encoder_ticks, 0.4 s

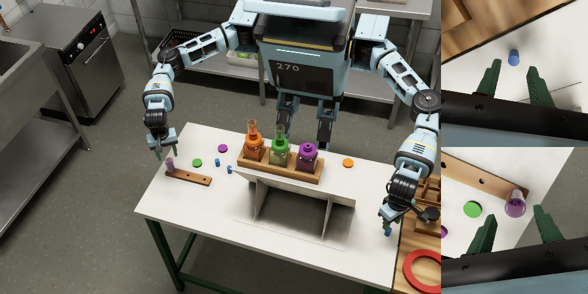R joints 101 52 -83 73 84 -87 -16, 571 -417 120, 0 0 -100, 60 -80 0, 56. L joints 104 47 -96 58 -89 78 -117, 595 453 76, 0 1 -100, 80 -60 -1, 39. Torso joints 449. Base. Camera 1487 336 1410, -59 -32 -74, -37 92 -11
3194,2643,1106,2880,3004,1060,1867,56,3229,2586,955,2704,1041,2930,721,39,449,0,0,2048

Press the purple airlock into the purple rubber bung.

3167,2635,1106,2862,2995,1087,1857,56,3229,2586,955,2704,1041,2930,721,39,449,0,0,2048
